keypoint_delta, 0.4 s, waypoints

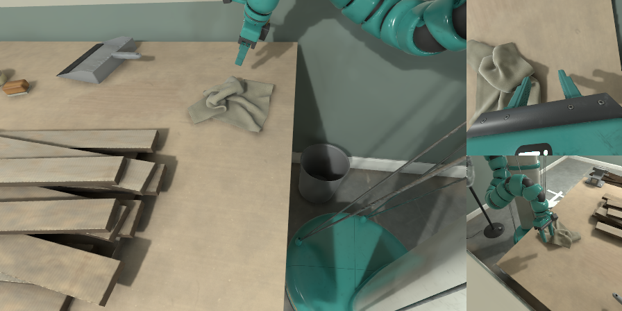R -13 398 695, -35 91 22, 21 -15 97, 55. Camera 1318, -7 79 61, 100 9 0

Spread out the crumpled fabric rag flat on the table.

R422508476503501496561525472
